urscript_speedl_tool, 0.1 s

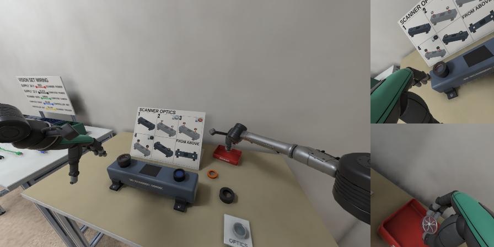R 240 411 590, 7 98 20, 29 -21 93, 30, tips 14 24 124, 24 69 126, 6 70 125, -10 43 56, -22 41 51. L -315 282 316, 0 100 0, -10 0 -100, 96, tips 15 12 123, 21 -106 124, 4 -106 125, -13 -107 122, -28 -104 102. Base. Camera 476, -1 40 92, 100 1 0

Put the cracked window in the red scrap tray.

speedl(in_tool([-0.003, -0.012, 0.075, 0.00, 0.00, 0.00]), a=5) # right
rq_move(214) # right
set_thumb([0.015, -0.002, -0.008]) # right
set_index([0.000, 0.000, 0.000]) # right
set_middle([0.000, 0.000, 0.000]) # right
set_ring([0.000, 0.000, 0.000]) # right
set_little([0.000, 0.000, 0.000]) # right
speedl(in_tool([0.000, 0.000, 0.000, 0.00, 0.00, 0.00]), a=5) # left
rq_move(0) # left
set_thumb([0.000, 0.000, 0.000]) # left
set_index([0.000, 0.000, 0.000]) # left
set_middle([0.000, 0.000, 0.000]) # left
set_ring([0.000, 0.000, 0.000]) # left
set_little([0.000, 0.000, 0.000]) # left
set_base([0.000, 0.000, 0.00])
